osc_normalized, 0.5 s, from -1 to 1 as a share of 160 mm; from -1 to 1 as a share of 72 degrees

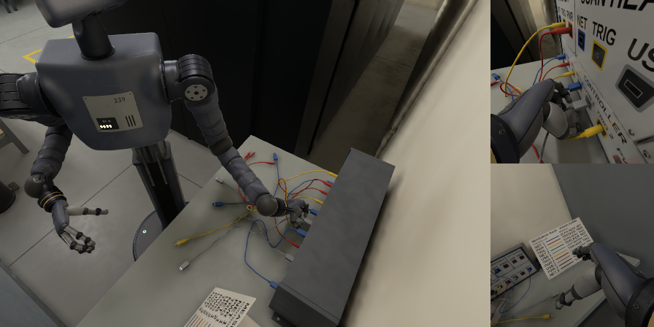R 315 -116 242, 22 86 -46, 97 -14 20, 96, tips 15 -12 123, 21 106 124, 4 106 125, -13 107 122, -28 104 102. L 334 560 52, 38 39 -84, 70 -71 -1, 12, tips 18 -28 106, 18 -66 107, 6 -43 74, -10 -41 66, -22 -39 60. Base. Camera 749 209 979, -62 16 -77, 22 98 3

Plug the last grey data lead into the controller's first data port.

[0.000, 0.000, 0.000, 0.000, 0.000, 0.000, -1.00, 0.000, 0.000, 0.000, 0.000, 0.000, 0.000, 0.000, 0.000, 0.000, 0.000, 0.000, 0.000, 0.000, 0.000, 0.000, 0.000, 0.004, 0.000, 0.000, 0.000, 0.000, 0.94, 0.000, -0.017, 0.000, 0.002, 0.042, 0.001, 0.000, 0.000, 0.000, 0.000, 0.000, 0.000, 0.000, 0.000, 0.000, 0.000, 0.000, 0.000]
